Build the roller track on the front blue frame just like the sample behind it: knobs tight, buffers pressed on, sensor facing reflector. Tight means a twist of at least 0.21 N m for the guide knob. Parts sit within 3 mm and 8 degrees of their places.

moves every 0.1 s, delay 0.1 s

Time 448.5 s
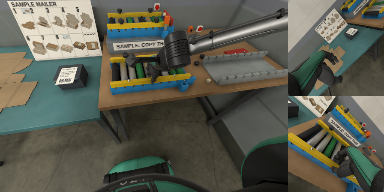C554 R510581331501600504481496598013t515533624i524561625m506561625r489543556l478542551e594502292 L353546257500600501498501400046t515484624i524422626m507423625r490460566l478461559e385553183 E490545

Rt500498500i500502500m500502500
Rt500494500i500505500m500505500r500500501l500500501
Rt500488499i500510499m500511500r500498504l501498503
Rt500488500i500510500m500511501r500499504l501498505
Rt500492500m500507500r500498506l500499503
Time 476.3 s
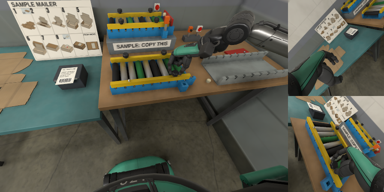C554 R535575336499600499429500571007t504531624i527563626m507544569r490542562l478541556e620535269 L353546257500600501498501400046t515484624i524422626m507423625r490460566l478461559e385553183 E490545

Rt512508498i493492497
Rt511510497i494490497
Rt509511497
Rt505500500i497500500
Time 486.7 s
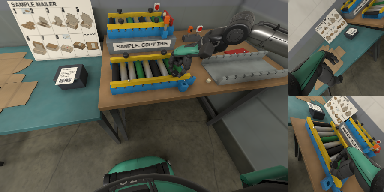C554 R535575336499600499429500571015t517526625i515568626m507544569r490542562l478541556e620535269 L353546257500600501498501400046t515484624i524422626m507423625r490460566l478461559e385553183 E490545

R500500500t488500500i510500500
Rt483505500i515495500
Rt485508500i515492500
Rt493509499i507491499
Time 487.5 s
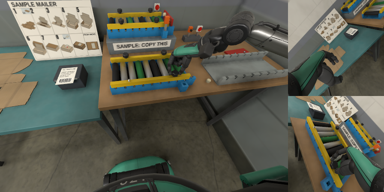C554 R535575336499600499429500571003t500534625i531561625m507544569r490542562l478541556e620535269 L353546257500600501498501400046t515484624i524422626m507423625r490460566l478461559e385553183 E490545

Rt509505499i494493498
Rt510505499
Rt511506498i493493497
Rt512507498i492493497
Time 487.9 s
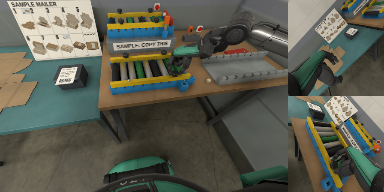C554 R535575336499600499429500571007t503532624i528562626m507544569r490542562l478541556e620535269 L353546257500600501498501400046t515484624i524422626m507423625r490460566l478461559e385553183 E490545

Rt513508498i492493497
Rt512509497i493491497
Rt511510497
Rt506500500i497499500
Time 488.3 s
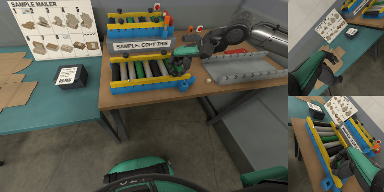C554 R535575336499600499429500571013t512528625i518567626m507544569r490542562l478541556e620535269 L353546257500600501498501400046t515484624i524422626m507423625r490460566l478461559e385553183 E490545

Rt503498500i498502500
Rt502496500i499504500
Rt499497499i501503499
Rt492499499i508501499
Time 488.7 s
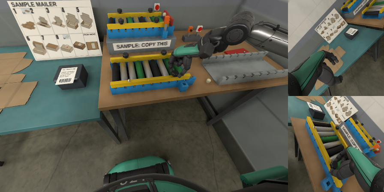C554 R535575336499600499429500571017t517525625i514569626m507544569r490542562l478541556e620535269 L353546257500600501498501400046t515484624i524422626m507423625r490460566l478461559e385553183 E490545

R500500500t485504500i514497500
Rt483507500i516493500
Rt489509500i510492500
Rt498509500i502491499
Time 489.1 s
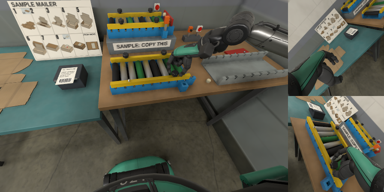C554 R535575336499600499429500571015t503526625i529568626m507544569r490542562l478541556e620535269 L353546257500600501498501400046t515484624i524422626m507423625r490460566l478461559e385553183 E490545

Rt505511499i495490498
Rt508510499i494490498
Rt509506499i495492498
Rt510505500i495493498
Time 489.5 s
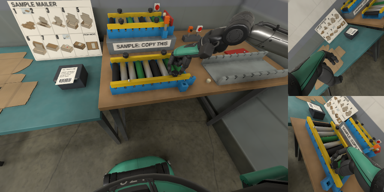C554 R535575336499600499429500571003t500534624i530561625m507544569r490542562l478541556e620535269 L353546257500600501498501400046t515484624i524422626m507423625r490460566l478461559e385553183 E490545

Ri494494497
Rt511506499i493494497
Rt512506498i492493497
Rt512507497i492492497
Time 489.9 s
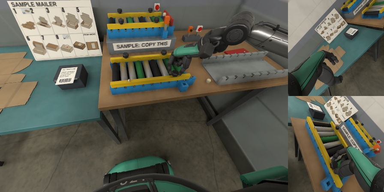C554 R535575336499600499429500571008t504531625i527563626m507544569r490542562l478541556e620535269 L353546257500600501498501400046t515484624i524422626m507423625r490460566l478461559e385553183 E490545

Rt512508497i493491497
Rt510510497i494490497
Rt508511497
Rt504500500i498501500
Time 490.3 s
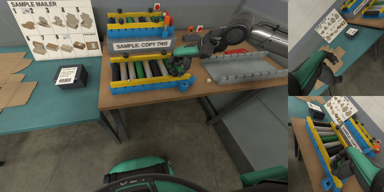C554 R535575336499600499429500571013t514527625i517566626m507544569r490542562l478541556e620535269 L353546257500600501498501400046t515484624i524422626m507423625r490460566l478461559e385553183 E490545

Rt502496500i499504500
Rt501496500
Rt495497500i505502500
Rt487501500i512499500
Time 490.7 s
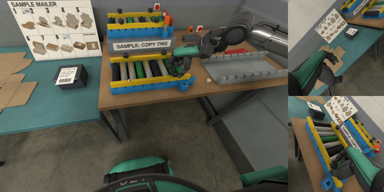C554 R535575336499600499429500571018t518524625i515570625m507544569r490542562l478541556e620535269 L353546257500600501498501400046t515484624i524422626m507423625r490460566l478461559e385553183 E490545

Rt483506500i516494500
Rt485508500i513493500
Rt494509499i505492499
Rt503510499i498491499
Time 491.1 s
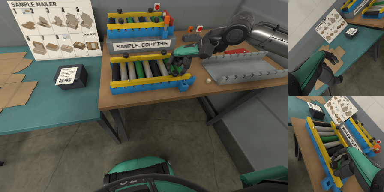C554 R535575336499600499429500571012t500528625i531565626m507544569r490542562l478541556e620535269 L353546257500600501498501400046t515484624i524422626m507423625r490460566l478461559e385553183 E490545

Rt508511499i494489498
Rt509507500i494492498
Rt509506500
Rt510505499i495493497
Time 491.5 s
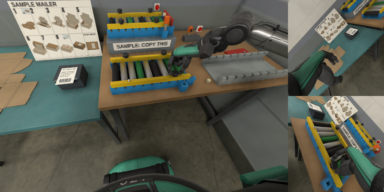C554 R535575336499600499429500571004t501534625i530561626m507544569r490542562l478541556e620535269 L353546257500600501498501400046t515484624i524422626m507423625r490460566l478461559e385553183 E490545

Rt511505498i494494497
Rt512506498i493494497
Rt512506498i492493497
Rt512508498i492492498
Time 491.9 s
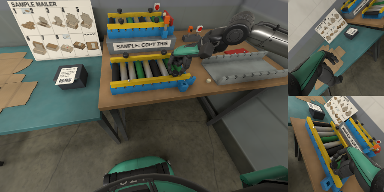C554 R535575336499600499429500571009t505531624i526564626m507544569r490542562l478541556e620535269 L353546257500600501498501400046t515484624i524422626m507423625r490460566l478461559e385553183 E490545

Rt511509497i493491497
Rt510511497
Rt504500500i497500500
Rt503498500i499503500
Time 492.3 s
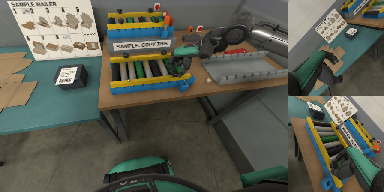C554 R535575336499600499429500571013t515527625i516567626m507544569r490542562l478541556e620535269 L353546257500600501498501400046t515484624i524422626m507423625r490460566l478461559e385553183 E490545

Rt502496500i499504500
Rt498497499i502503499
R500500500t490499500i509500500
Rt484504500i515496500
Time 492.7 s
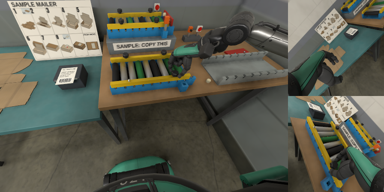C554 R535575336499600499429500571018t517524625i515570625m507544569r490542562l478541556e620535269 L353546257500600501498501400046t515484624i524422626m507423625r490460566l478461559e385553183 E490545

Rt483508500i515493500
Rt491509500i509492500
Rt500510499i501491499
Rt507511499i495489498
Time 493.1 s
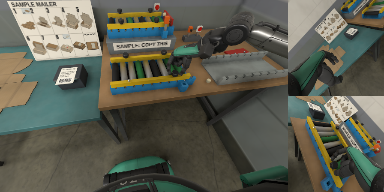C554 R535575336499600499429500571009t499530625i532564626m507544569r490542562l478541556e620535269 L353546257500600501498501400046t515484624i524422626m507423625r490460566l478461559e385553183 E490545

Rt508510499i493490498
Rt508506500i494493498
Rt509505499
Rt510505499i494493497
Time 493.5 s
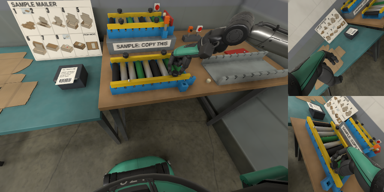C554 R535575336499600499429500571004t501534625i530561626m507544569r490542562l478541556e620535269 L353546257500600501498501400046t515484624i524422626m507423625r490460566l478461559e385553183 E490545

Rt511506498i493494497
Rt512506498i492493497
Rt512508498i492492497
Rt512509497i493491497
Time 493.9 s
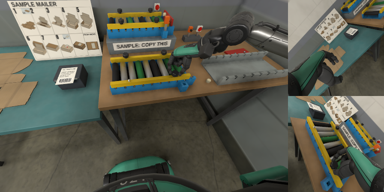C554 R535575336499600499429500571010t506529624i524565626m507544569r490542562l478541556e620535269 L353546257500600501498501400046t515484624i524422626m507423625r490460566l478461559e385553183 E490545

Rt511510497i495490497
hold
Rt503499500i498501500
Rt501496500i499504500
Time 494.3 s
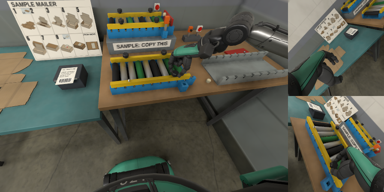C554 R535575336499600499429500571013t517527625i515567626m507544569r490542562l478541556e620535269 L353546257500600501498501400046t515484624i524422626m507423625r490460566l478461559e385553183 E490545

Rt499496500i500504500
Rt493498500i506502500
Rt486502500i513498500
Rt483507500i516493500
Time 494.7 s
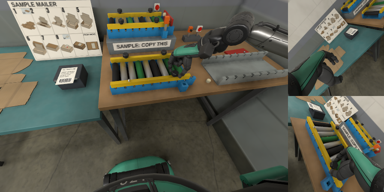C554 R535575336499600499429500571019t515523625i516571626m507544569r490542562l478541556e620535269 L353546257500600501498501400046t515484624i524422626m507423625r490460566l478461559e385553183 E490545

Rt488509499i512492499
Rt497509499i504491499
Rt505510499i497490498
Rt508510499i494490498
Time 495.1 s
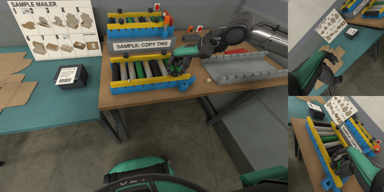C554 R535575336499600499429500571007t499532624i533562625m507544569r490542562l478541556e620535269 L353546257500600501498501400046t515484624i524422626m507423625r490460566l478461559e385553183 E490545

Rt508507500
Rt508506500i494493498
Rt510505500i494494498
Rt511505499i493494498
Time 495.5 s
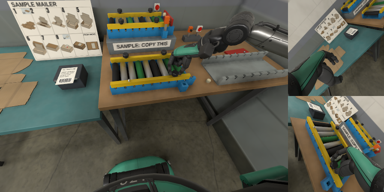C554 R535575336499600499429500571004t501533624i530561626m507544569r490542562l478541556e620535269 L353546257500600501498501400046t515484624i524422626m507423625r490460566l478461559e385553183 E490545

Rt512506498i493494497
Rt512507498i492493497
Rt511508497i492492497
Rt510510497i493491497
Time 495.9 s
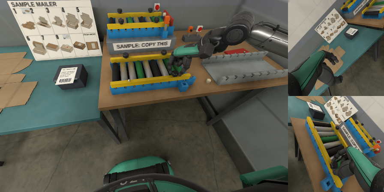C554 R535575336499600499429500571011t508529625i523565626m507544569r490542562l478541556e620535269 L353546257500600501498501400046t515484624i524422626m507423625r490460566l478461559e385553183 E490545

Rt509511497
Rt504500500i497500500
Rt502497500i499503500
Rt501496500i499504500
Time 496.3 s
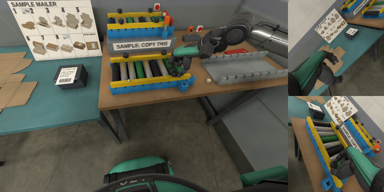C554 R535575336499600499429500571014t516527625i515567626m507544569r490542562l478541556e620535269 L353546257500600501498501400046t515484624i524422626m507423625r490460566l478461559e385553183 E490545

Rt497497500i504503500
Rt489500500i511500500
Rt484505500i516495500
R500500500t484508499i514492499
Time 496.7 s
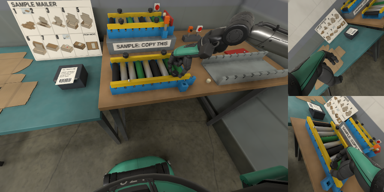C554 R535575336499600499429500571019t513524625i519571626m507544569r490542562l478541556e620535269 L353546257500600501498501400046t515484624i524422626m507423625r490460566l478461559e385553183 E490545

Rt492509499i507492499
Rt501510499i499491499
Rt507511499i494490498
Rt509507500
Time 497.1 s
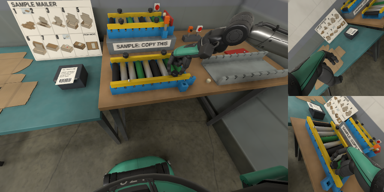C554 R535575336499600499429500571005t499533624i532561625m507544569r490542562l478541556e620535269 L353546257500600501498501400046t515484624i524422626m507423625r490460566l478461559e385553183 E490545

Rt509506500i495493498
Rt510505500i495493498
Rt510505499i493494498
Rt511505498i492494497
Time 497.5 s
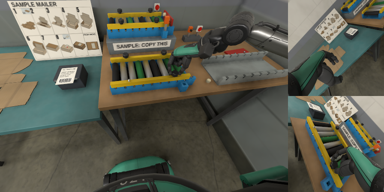C554 R535575336499600499429500571005t502533625i529561626m507544569r490542562l478541556e620535269 L353546257500600501498501400046t515484624i524422626m507423625r490460566l478461559e385553183 E490545

Rt512506498i492493497
Rt512508497i493492497
Rt511509497i494491497
Rt510511497
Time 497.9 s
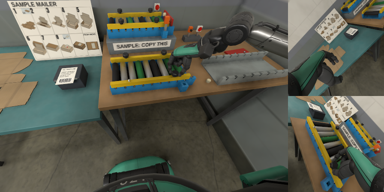C554 R535575336499600499429500571012t510528625i521566626m507544569r490542562l478541556e620535269 L353546257500600501498501400046t515484624i524422626m507423625r490460566l478461559e385553183 E490545

Rt505501500i496500500
Rt503498500i498502500
Rt503496500i499504500
Rt499497500i501503500
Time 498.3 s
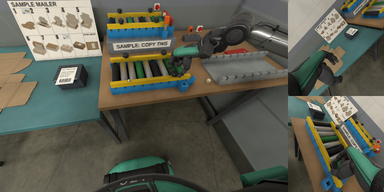C554 R535575336499600499429500571015t516526625i515568626m507544569r490542562l478541556e620535269 L353546257500600501498501400046t515484624i524422626m507423625r490460566l478461559e385553183 E490545

Rt492499500i508501500
Rt485503500i514497500
Rt483507500i516493500
Rt489509499i510492499
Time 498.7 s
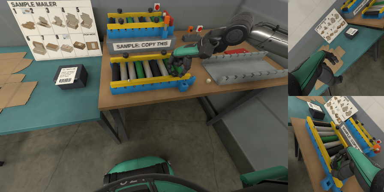C554 R535575336499600499429500571018t509524625i523570626m507544569r490542562l478541556e620535269 L353546257500600501498501400046t515484624i524422626m507423625r490460566l478461559e385553183 E490545

Rt498510499i502491499
Rt506511499i496490498
Rt508510499i494490498
Rt509506500i495492498
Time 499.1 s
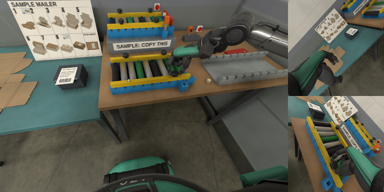C554 R535575336499600499429500571004t500534624i531561625m507544569r490542562l478541556e620535269 L353546257500600501498501400046t515484624i524422626m507423625r490460566l478461559e385553183 E490545

Ri494493498
Rt510505499i494493497
Rt511505498i493494497
Rt512506498i492493497
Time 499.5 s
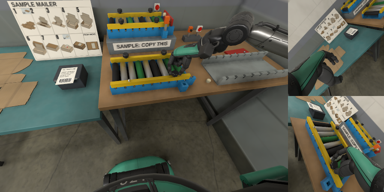C554 R535575336499600499429500571007t503532624i528562626m507544569r490542562l478541556e620535269 L353546257500600501498501400046t515484624i524422626m507423625r490460566l478461559e385553183 E490545

Rt513507498i492493497
Rt512509497i492492497
Rt511510497i494490497
Rt509511497
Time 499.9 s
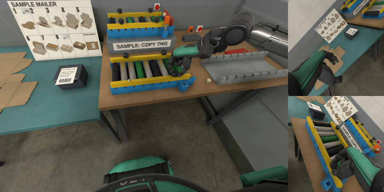C554 R535575336499600499429500571013t513527624i518567626m507544569r490542562l478541556e620535269 L353546257500600501498501400046t515484624i524422626m507423625r490460566l478461559e385553183 E490545

Rt503500500i498500500
Rt502497500i500504500
Rt501496500i500504500
Rt495497500i505502500
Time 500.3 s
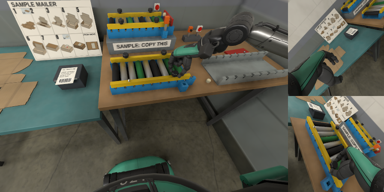C554 R535575336499600499429500571017t517525625i515569626m507544569r490542562l478541556e620535269 L353546257500600501498501400046t515484624i524422626m507423625r490460566l478461559e385553183 E490545

Rt487501500i511498500
Rt483506500i516494500
Rt485508500i513492500
Rt494509499i505492499
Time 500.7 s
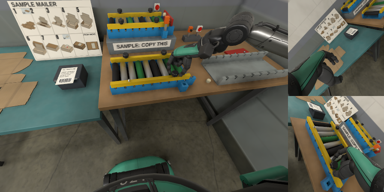C554 R535575336499600499429500571014t503527625i529567626m507544569r490542562l478541556e620535269 L353546257500600501498501400046t515484624i524422626m507423625r490460566l478461559e385553183 E490545

Rt503510499i498491498
Rt508511499i494490498
Rt509506500
Rt509506500i495493498
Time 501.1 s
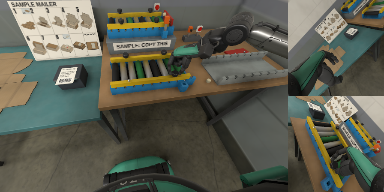C554 R535575336499600499429500571003t500534624i530560625m507544569r490542562l478541556e620535269 L353546257500600501498501400046t515484624i524422626m507423625r490460566l478461559e385553183 E490545

Rt510505499i495493497
Rt510505498i493494497
Rt511506498i492494497
Rt512507498i492493497
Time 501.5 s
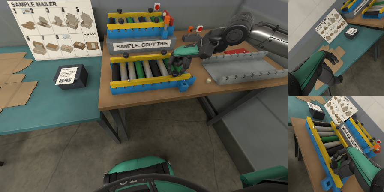C554 R535575336499600499429500571008t504531624i527563626m507544569r490542562l478541556e620535269 L353546257500600501498501400046t515484624i524422626m507423625r490460566l478461559e385553183 E490545

Rt512508498i493492498
Rt511509497i494491497
Rt510510497
Rt505500500i497500500
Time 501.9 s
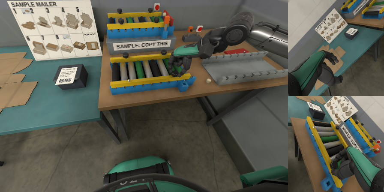C554 R535575336499600499429500571013t513528624i517567626m507544569r490542562l478541556e620535269 L353546257500600501498501400046t515484624i524422626m507423625r490460566l478461559e385553183 E490545

Rt503498500i498503500
Rt502496500i498504500
Rt498497500i502503500
Rt490499500i509500500
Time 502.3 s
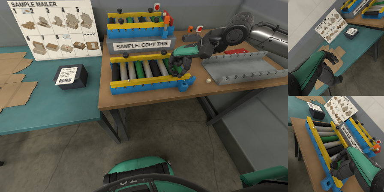C554 R535575336499600499429500571018t517524625i514570626m507544569r490542562l478541556e620535269 L353546257500600501498501400046t515484624i524422626m507423625r490460566l478461559e385553183 E490545

Rt484504500i515496500
Rt484508500i515492500
R500500500t491509499i509492499
Rt500510499i501491499
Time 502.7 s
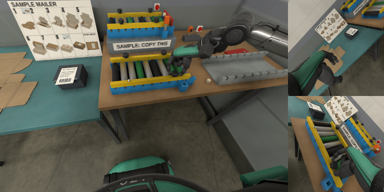C554 R535575336499600499429500571011t500528625i531565626m507544569r490542562l478541556e620535269 L353546257500600501498501400046t515484624i524422626m507423625r490460566l478461559e385553183 E490545

Rt507511499i495490498
Rt508510499i494490498
Rt509506500i495493498
Rt509505500i494493498
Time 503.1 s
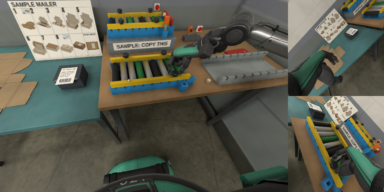C554 R535575336499600499429500571003t500534624i530560626m507544569r490542562l478541556e620535269 L353546257500600501498501400046t515484624i524422626m507423625r490460566l478461559e385553183 E490545

Rt510505499i493494497
Rt512505498i493494497
Rt512506498i492493497
Rt512508497i492493497
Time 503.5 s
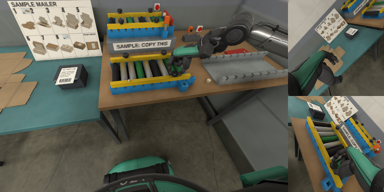C554 R535575336499600499429500571009t506530624i525564626m507544569r490542562l478541556e620535269 L353546257500600501498501400046t515484624i524422626m507423625r490460566l478461559e385553183 E490545

Rt511509497i493491497
Rt510511497
hold
Rt503499500i498501500
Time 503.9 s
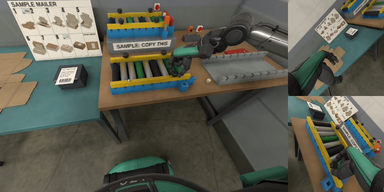C554 R535576336499600499429500571013t515527625i516566626m507544569r490542562l478541556e620535269 L353546257500600501498501400046t515484624i524422626m507423625r490460566l478461559e385553183 E490545

Rt502496500i498504500
Rt500496500i499504500
Rt494498500i506502500
Rt486502500i513498500
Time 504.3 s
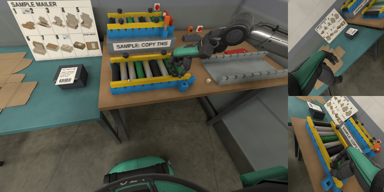C554 R535576336499600499429500571019t517524625i515570626m507544569r490542562l478541556e620535269 L353546257500600501498501400046t515484624i524422626m507423625r490460566l478461559e385553183 E490545

Rt483507500i516494500
Rt488509500i512492500
Rt496509499i504491499
Rt504510499i497490498
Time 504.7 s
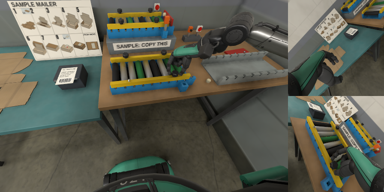C554 R535576336499600499429500571009t499530625i532564626m507544569r490542562l478541556e620535269 L353546257500600501498501400046t515484624i524422626m507423625r490460566l478461559e385553183 E490545

Rt508511499i494489498
Rt509507500i494492498
Rt509506500i494493498
Rt510506499i494494497
